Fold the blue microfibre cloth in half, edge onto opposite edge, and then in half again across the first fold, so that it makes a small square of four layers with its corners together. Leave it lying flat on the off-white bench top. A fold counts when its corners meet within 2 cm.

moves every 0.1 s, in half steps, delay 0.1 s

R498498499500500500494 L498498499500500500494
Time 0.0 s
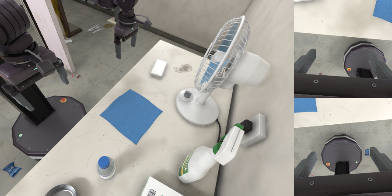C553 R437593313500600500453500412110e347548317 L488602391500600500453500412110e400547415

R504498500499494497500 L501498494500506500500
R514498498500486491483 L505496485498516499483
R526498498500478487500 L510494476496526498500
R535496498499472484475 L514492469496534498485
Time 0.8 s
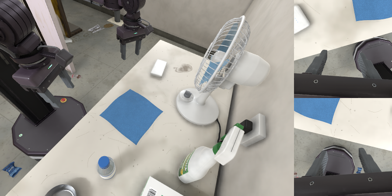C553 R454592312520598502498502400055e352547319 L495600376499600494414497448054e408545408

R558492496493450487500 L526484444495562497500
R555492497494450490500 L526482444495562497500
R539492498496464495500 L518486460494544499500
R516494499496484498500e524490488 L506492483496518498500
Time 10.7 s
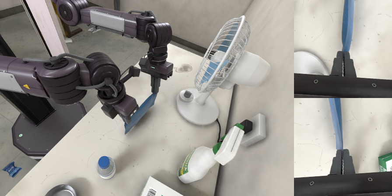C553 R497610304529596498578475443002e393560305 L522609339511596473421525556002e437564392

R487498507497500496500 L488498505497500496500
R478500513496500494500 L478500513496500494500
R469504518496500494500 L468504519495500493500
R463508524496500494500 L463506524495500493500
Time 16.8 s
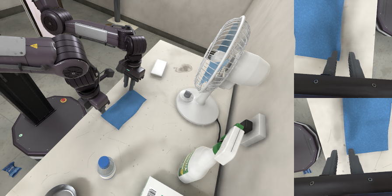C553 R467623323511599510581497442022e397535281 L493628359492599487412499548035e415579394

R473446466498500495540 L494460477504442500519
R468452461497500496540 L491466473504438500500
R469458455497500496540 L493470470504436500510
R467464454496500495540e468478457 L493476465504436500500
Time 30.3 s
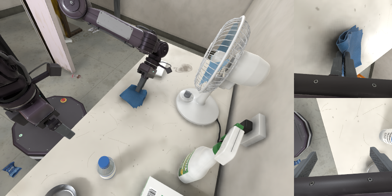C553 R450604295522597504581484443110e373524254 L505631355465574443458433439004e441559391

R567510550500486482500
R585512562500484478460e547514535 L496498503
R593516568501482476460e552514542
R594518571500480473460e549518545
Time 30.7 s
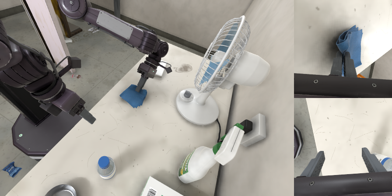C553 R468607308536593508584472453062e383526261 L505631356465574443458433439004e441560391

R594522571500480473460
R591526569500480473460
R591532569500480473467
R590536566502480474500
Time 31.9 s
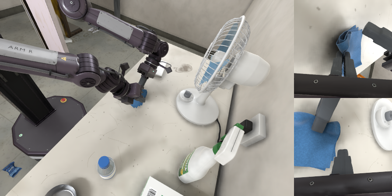C553 R512627341563574524578441477000e403544303 L505631356465574443458433439004e440560391

hold
hold
hold
hold
R494496499
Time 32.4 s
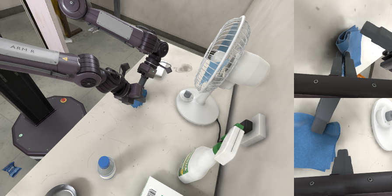C553 R513627341563574524578441477000e403544303 L505631356465574443458433439004e440560391

R493496496
R493496496
R494496499
hold
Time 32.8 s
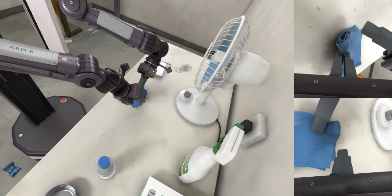C553 R512627340563574524578441477000e402544302 L505631356465574443458433439004e440560391

hold
R498508504
R502518505
R498518504
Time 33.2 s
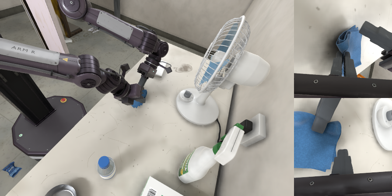C553 R513630341563574524578441477000e403545306 L505631356465574443458433439004e440560391

R496512500
R494508499
R495506497
hold
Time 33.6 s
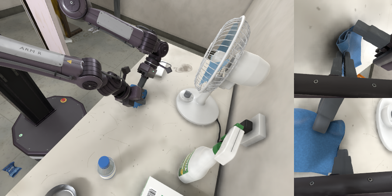C553 R513632341563574524577441477000e403546310 L505631356465574443458433439004e440560391

hold
R492502498 L498498504
L502498505
L505496507
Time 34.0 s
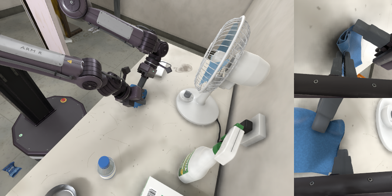C553 R513632341563574524577441477000e403546310 L505631356465574443458433439004e441559391

L506496510
L508498511
L510498512
L508496511
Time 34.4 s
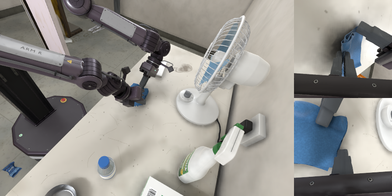C553 R513632341563574524577441477000e403546311 L508631359465574443458433439004e445557394

L504496509
hold
hold
hold
hold
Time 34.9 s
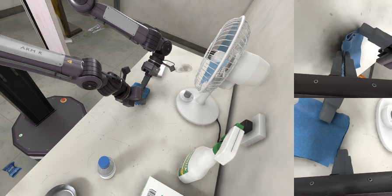C553 R513632341563574524577441477000e403546310 L509631360465574443458433439004e446555395

hold
hold
L493496501
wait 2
L496496500
hold
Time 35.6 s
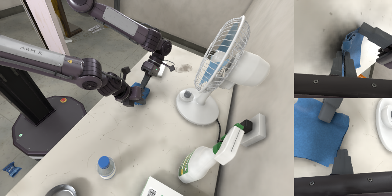C553 R513632341563574524577441477000e403546310 L509631359465574443458433439004e446556395

hold
hold
L497496501500496500500
L500496500500494500500
L503498499500492500500
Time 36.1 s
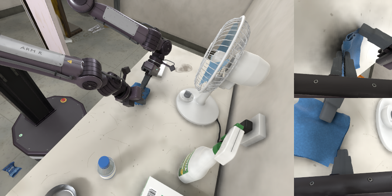C553 R513632341563574524577441477000e403546310 L510631359466574442459433438004e446556395

L506496501500490500500
L506496501500488500500
L504496500501490498500
L500496500503494499500
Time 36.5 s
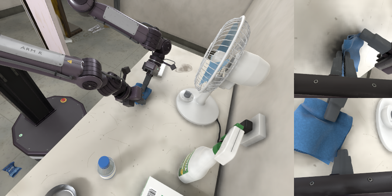C553 R513632341563574524577441477000e403546310 L512631359471574440464433435004e445556394

hold
hold
R492494498
R493486496
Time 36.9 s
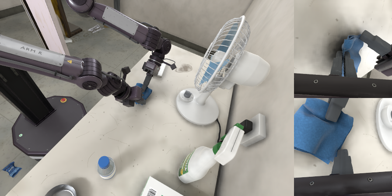C553 R513632341563574524578441477000e403546310 L512631359471575440465434434004e445556394

R493476492
R491464491
R484456487e500474451
R477456488
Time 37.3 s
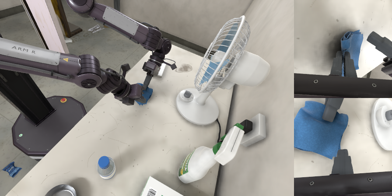C553 R512624339563574524577441477000e402542300 L512631359471575440465434434004e445556394

R482474491
R492490498
L495498502
hold
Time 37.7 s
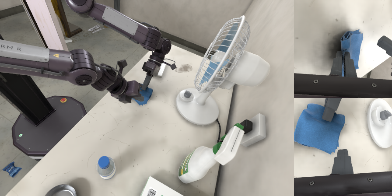C553 R510622339563574524578441477000e402540295 L512631359471575440465434434004e445556394

hold
R495498497
R495506502
R494520508
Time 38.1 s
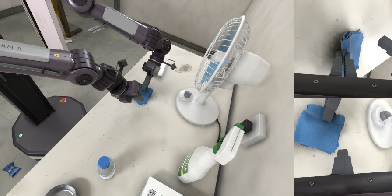C553 R510623339563574524578441477000e402541295 L512631359471575440465434434004e445556394

R495530511
R496534507
R497528505
R496518503
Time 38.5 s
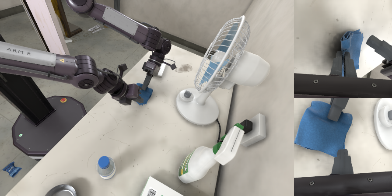C553 R510631341563574524578441477000e402545301 L512631359471575440465434434004e445556394

R496512500
R496508500
R496504500
hold
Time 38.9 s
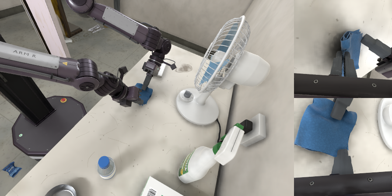C553 R511632341563574524577441477000e402546304 L512631359471575440465434434004e445556394

hold
L491496500500502500500
L486496502500504500500
L479498501500506500500
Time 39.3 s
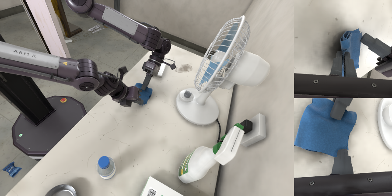C553 R511632341563574524577441477000e402546304 L511631360470575441464434435004e444557394

L478498500500506500500
L478498500500506500500
L479496498499506502500
L481496497499508502500
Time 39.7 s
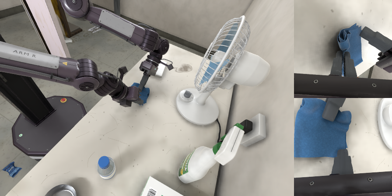C553 R511632341563574524577441477000e402546304 L507631359468574442461433437004e441560392

L483498498500506500500
L485498499500504500500
L489496499
L494496499
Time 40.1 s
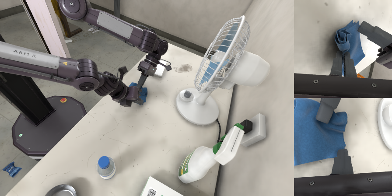C553 R511632341563574524577441477000e402546304 L505631359465574443459433438004e440561392

hold
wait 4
L498498499
hold
hold
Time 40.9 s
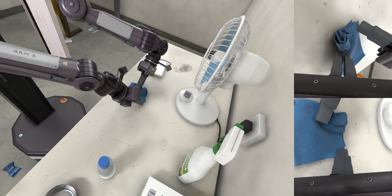C553 R511632341563574524577441477000e402546304 L505631359465574443459433438004e440561392

hold
R493488496
R491474495502500501514 L496498500501502498500
R488468496508500506508 L494496499504508497500
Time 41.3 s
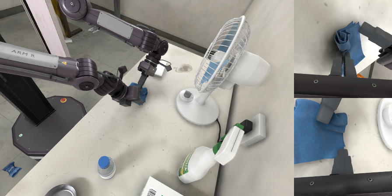C553 R510629341562574525578442476000e402545301 L505631359465575444457434438004e440561392

R482472500515502514515 L490496497505514496500
R470474502523502521500 L490496497507526495500
R458480503527502523523 L490498497508536493500
R453484501528502523500 L490496497510542489500
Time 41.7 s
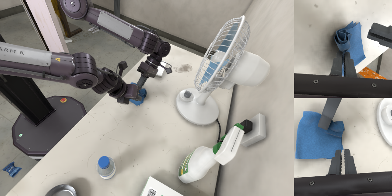C553 R505625341553577535584457468006e401542294 L504631358458579454444438444004e443558392

R450490501529502526522 L487498495509548487500
R449494503528502525500 L487496495509550487500
R448498505528502525500 L488496496507550486500
R452500502527502523500 L488496496505546485500
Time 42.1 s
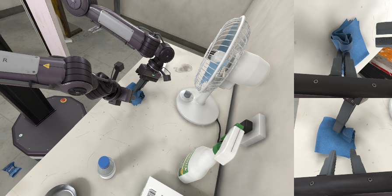C553 R493624342537576553590485458028e398543289 L503631357454586480419450470004e445555392

R459504501524502519500 L486498497505540487500
R468506502519502516500 L487496498503532490500
R479506501512502511500 L489494499501524494500
R487504503506500505500 L493496501500514496500
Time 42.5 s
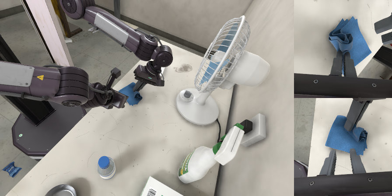C553 R488625342531573561590499456028e397545288 L502631356457590491411456487004e442557390

hold
hold
hold
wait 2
L492496503
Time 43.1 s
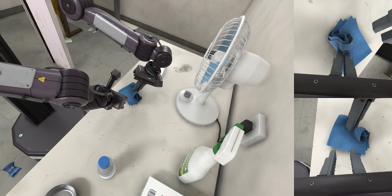C553 R488625342530573562590500456028e397545289 L502631356457590491411456489004e442558390

hold
hold
hold
R507502504498498495472
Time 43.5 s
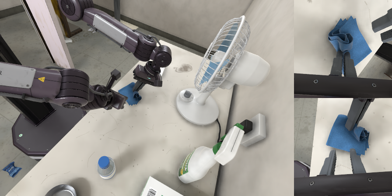C553 R488625342530573562590500456028e397545289 L501631356457590491411456489004e441559390

R521504508498496490500
R527504509497496489500
R525502508495498488500
R524502510496498487500
